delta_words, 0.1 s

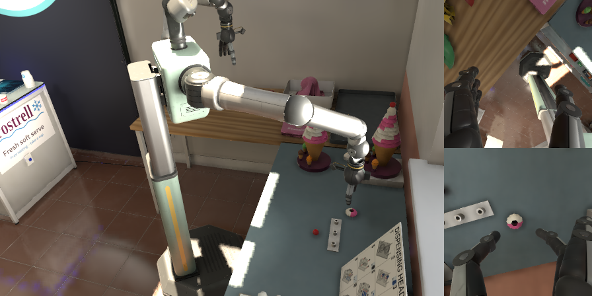R 424 1026 1132, 1 100 5, 50 -4 87, 62, tips 0 -41 145, 23 99 133, 0 39 147, -23 103 129. L -27 658 1815, 0 100 0, 29 0 -96, 126, tips 0 76 145, 23 -74 147, 0 -74 147, -23 -74 147. Base. Camera 1902, -5 55 83, 100 10 0

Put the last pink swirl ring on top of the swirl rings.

R right 4 down 12 near 13 tipaway 0 open 1t500500500i500504496m500500500r500500500 L right 0 tipaway 0 B500500500
